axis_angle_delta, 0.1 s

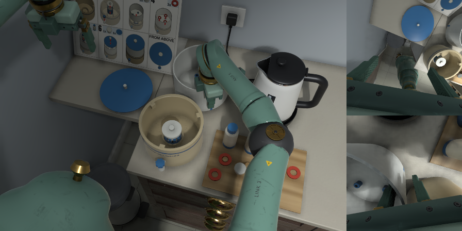R 610 -172 81, 0 0 -100, -94 -34 0, 36. L 560 190 353, 0 0 -100, 0 -100 0, 110. Camera 60 -184 919, 49 12 -86, 14 -99 -6

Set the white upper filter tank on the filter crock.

right position: -0.1 -0.1 0.0; gripper: 1.4
left position: 0.0 0.0 0.0
